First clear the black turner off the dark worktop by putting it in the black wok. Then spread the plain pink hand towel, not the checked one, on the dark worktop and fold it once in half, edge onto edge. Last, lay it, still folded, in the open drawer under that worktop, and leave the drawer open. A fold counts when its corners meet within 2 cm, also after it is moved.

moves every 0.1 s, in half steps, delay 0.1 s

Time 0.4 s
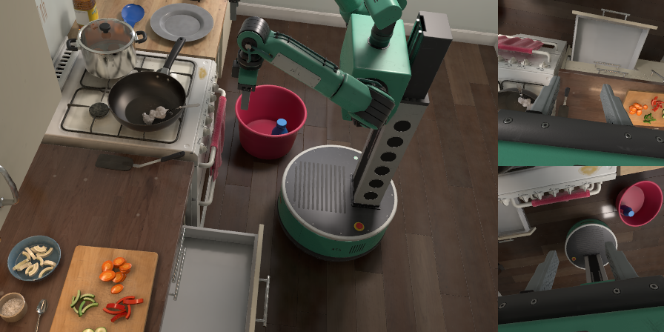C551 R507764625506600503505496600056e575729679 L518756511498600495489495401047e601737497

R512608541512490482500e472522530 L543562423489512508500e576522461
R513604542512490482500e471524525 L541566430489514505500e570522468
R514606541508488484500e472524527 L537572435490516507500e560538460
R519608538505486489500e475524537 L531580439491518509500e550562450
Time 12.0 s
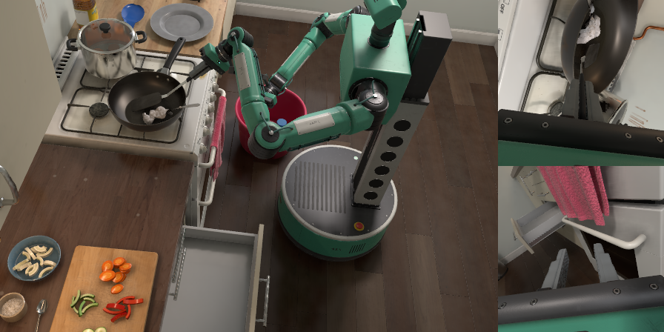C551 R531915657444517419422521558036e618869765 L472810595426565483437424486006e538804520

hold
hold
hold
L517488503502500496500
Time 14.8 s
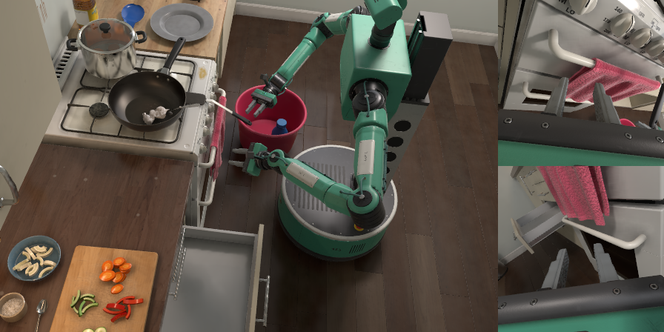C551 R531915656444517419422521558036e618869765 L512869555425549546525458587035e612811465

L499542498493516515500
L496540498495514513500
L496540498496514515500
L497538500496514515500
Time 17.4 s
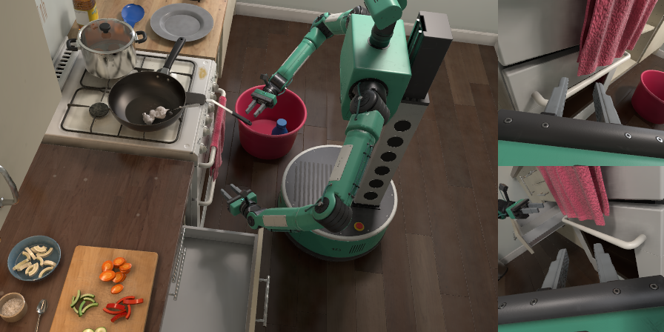C551 R531915656444517419422521558036e618869765 L509916552442525577580498560035e592833474

L540426533569468449500
L540428533569468449500
L539428531569470449500
L539432531567470450500
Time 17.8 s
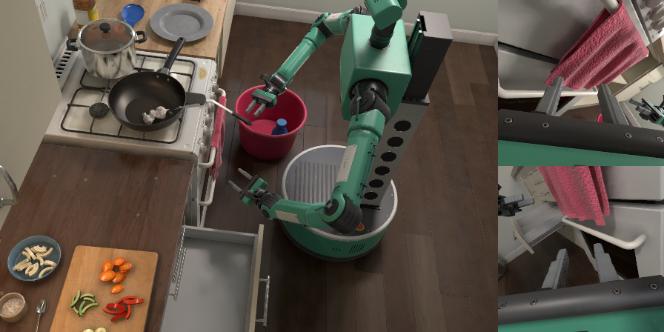C551 R531915656444517419422521558036e618869765 L518901559431512572554442561049e599830471

L536432531567468450500
L536436531567468450500
L535440532570468450500
L531446537570470450500
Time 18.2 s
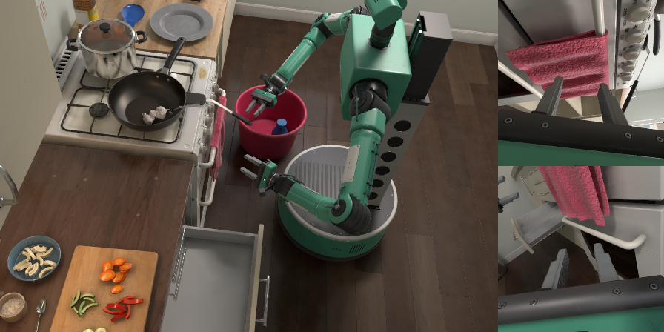C551 R531915656444517419422521558036e618869765 L525887566419507559513405529049e604827469

L526450543576474461500e481524511
L523454550581474472500
L518460556583474478500
L515466560584474480500
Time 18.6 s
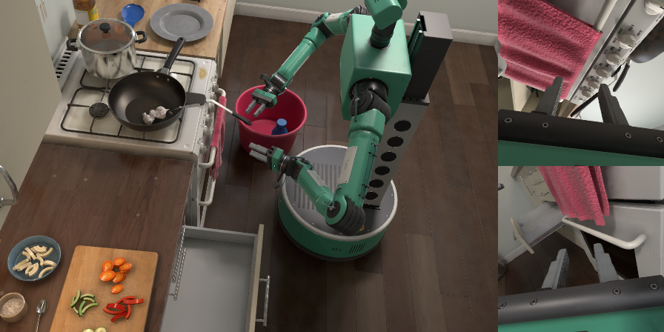C551 R531915656444517419422521558036e618869765 L530877575410501544486405473049e601831471

L514468561585474482500
L513470560585476482500e455606568
L513472560584476480500e459608580
L512474562584474480500e465616596
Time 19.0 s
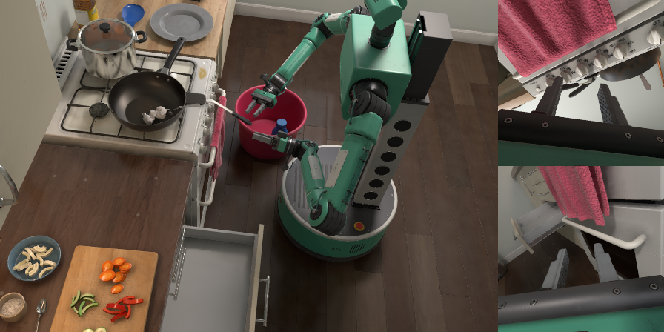C551 R531915656444517419422521558036e618869765 L533871587403493524484442420049e593852482

L514476561584474480500e476616608
L513478557578476482500e487604610
L510486535548486488500e495564572
L504494512519494496500e498522528
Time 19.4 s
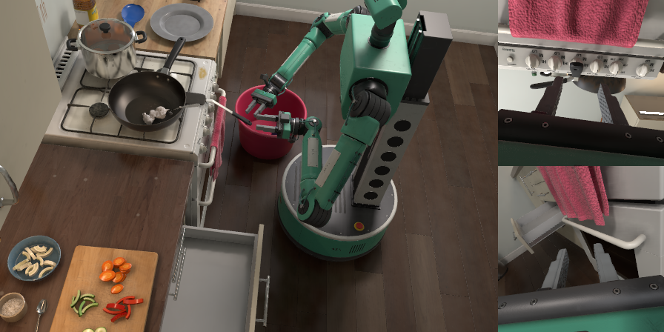C551 R531915657444517419422521558036e618869765 L535866600400500504496497400049e587876503

L502498499e498502501
hold
hold
hold
L468502500498502501500
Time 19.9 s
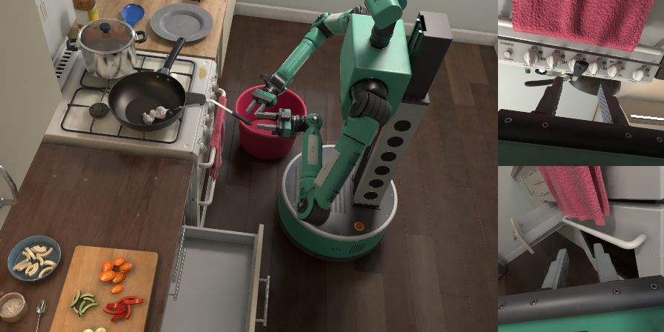C551 R531915656444517419422521558036e618869765 L535866600400500502498500400049e587879507

L435504502
L426504503499502498500e468478496
L438502502499502498500e472480498
L450498501e477484499
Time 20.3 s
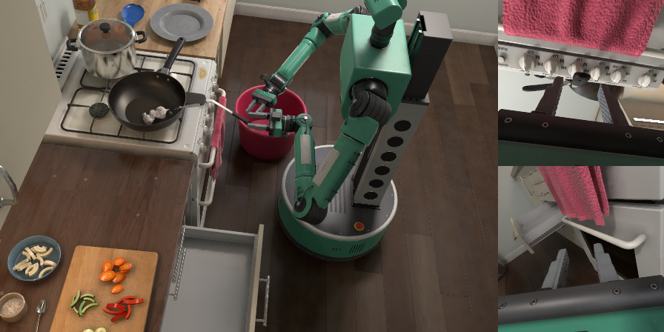C551 R531915657444517419422521558036e618869765 L524867601400500504496500400049e583876507

L458498500e481488501
L476498500
hold
hold
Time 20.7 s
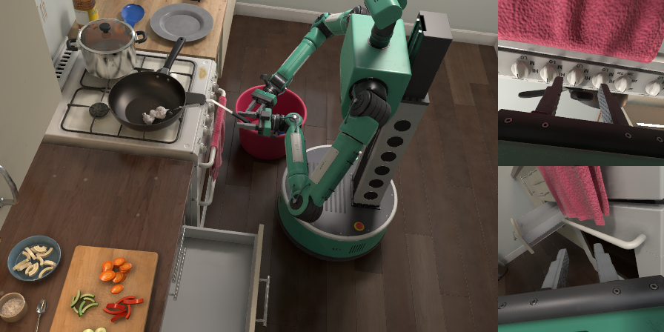C551 R531915656444517419422521558036e618869765 L515867601400500504496499400049e579874507

L502500499500500500460
L502500499500500500460
L502498499500500500463
hold
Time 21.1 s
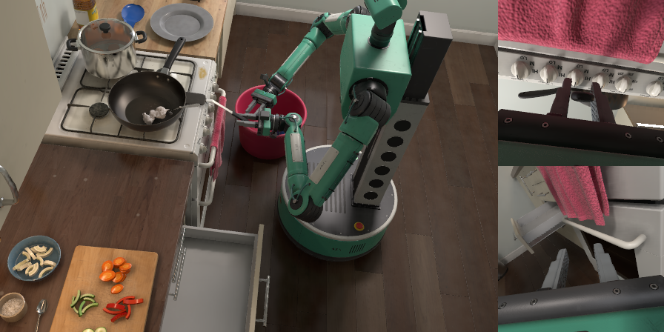C551 R531915656444517419422521558036e618869765 L515867601400500504496499400021e579874507

hold
hold
hold
hold
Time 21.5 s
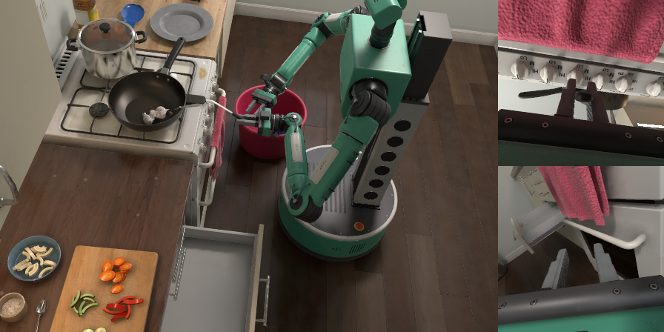C551 R531915657444517419422521558036e618869765 L515867601400500504496499400014e579873507

hold
hold
L502500499
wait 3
L518492515
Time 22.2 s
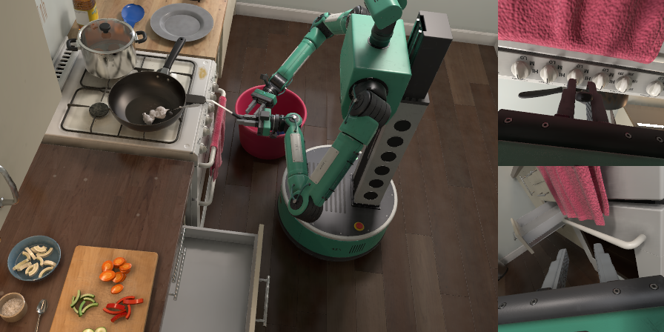C551 R531915657444517419422521558036e618869765 L515867601400500504496499400014e579873507

L532482529
L537470535
L532456531
L518430519e470500531
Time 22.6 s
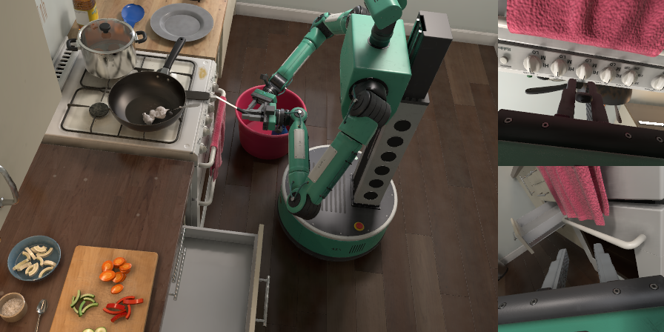C551 R531915657444517419422521558036e618869765 L521863606400501504496499400014e579877512

L503404508e455486527
L493392500e446476528
L487388499498498504500e441472532
L475390496490498503500e435458529
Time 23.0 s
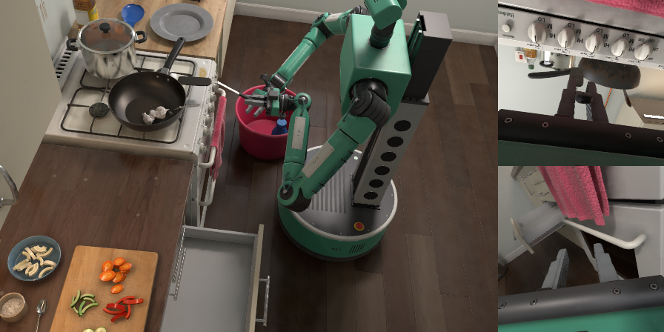C551 R531916656444517419422521558036e618869765 L521844608400501504496499400014e570876518

L461394493481498501500e431444524
L453396489478496501500e432436518
L450398489480496502500e437430515
L459410490480496502500e446434511
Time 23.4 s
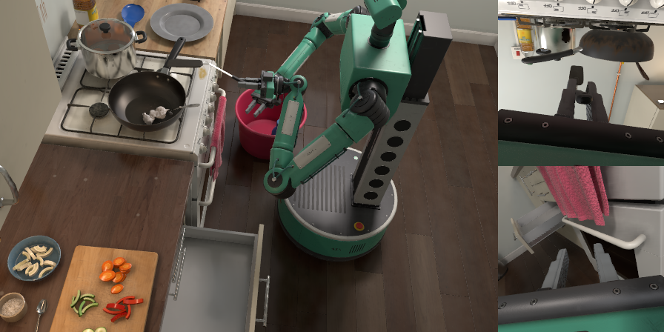C551 R531915657444517419422521558036e618869765 L512822607400502502498486401014e556865524

L464422491474496501500e456434507
L466430490454496498500e457420498
L469432490436496496500e457404491
L469436490426496496500e462396488
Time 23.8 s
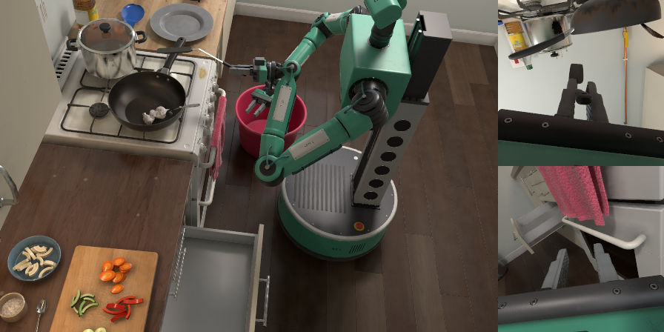C551 R531915657444517419422521558036e618869765 L504806605400503499500460409014e546849525

L469438490423496495500e471396486
L472444488422496494500e480402485
L478450489423496495500e487408485
L479458491423496495500e492414489
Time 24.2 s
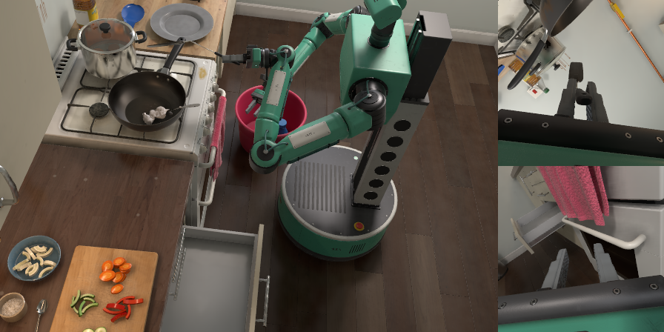C551 R531915657444517419422521558036e618869765 L497794603400506493498417445014e539828523

L480462492423496495500e496418491
L480466492424498493500e501420487
L480470492424498490500
L477474492424498485500
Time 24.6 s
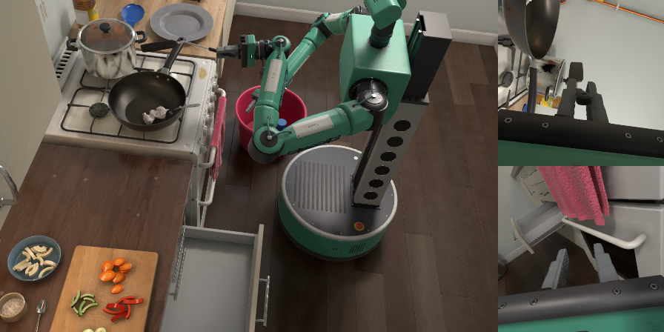C551 R531915657444517419422521558036e618869765 L492787602401507488493400498014e538810520

L475478493424500483500
L474480494426500481500
L475482493426500481500
L475484493425500480500
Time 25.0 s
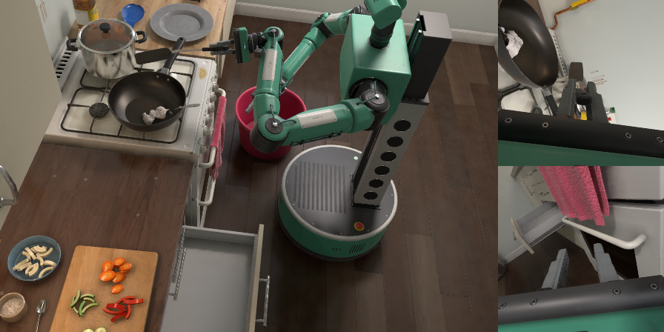C551 R531915656444517419422521558036e618869765 L486783601403513482480416550014e539795520

L475486493425500480500
L477488495426500481500e509440513
L477490495426500481500
L478488493425500480500
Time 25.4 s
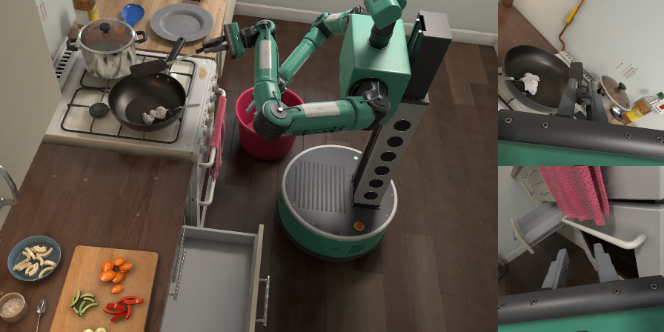C551 R531916656444517419422521558036e618869765 L481781599405515473469459586014e540783522

L478488493430500481500
L488490496455500488500
hold
L503498498
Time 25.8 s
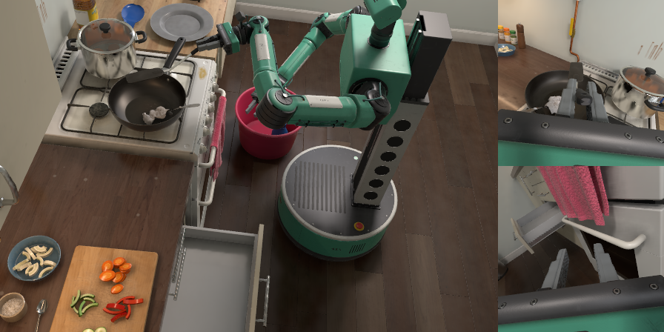C551 R531915657444517419422521558036e618869765 L477780599407514467467500594014e542773525

hold
hold
hold
L494526499503500493500
